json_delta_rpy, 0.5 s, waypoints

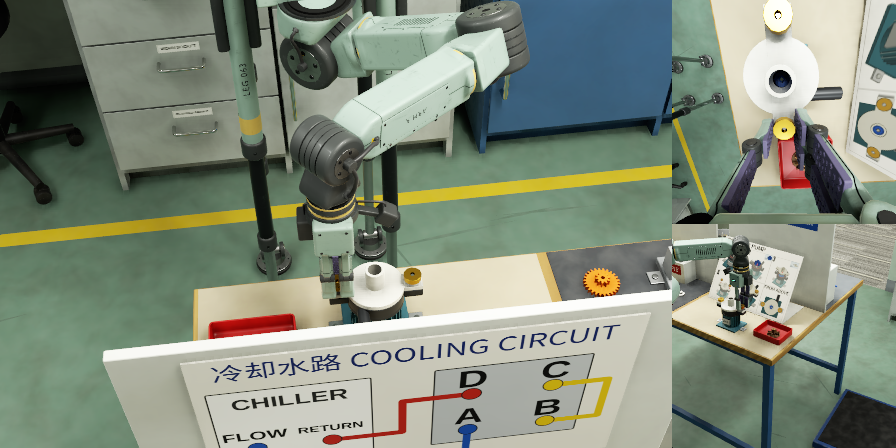R 696 -54 121, 0 0 -100, 99 -12 0, 24. Camera 1504 -140 1115, -67 8 -73, 17 98 -5

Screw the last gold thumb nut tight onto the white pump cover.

{"arm": {"position": {"x": 0.3, "y": -0.9, "z": 0.0}, "rotation": {"roll": 0.1, "pitch": 0.1, "yaw": -60.9}, "grip": 0.11}}
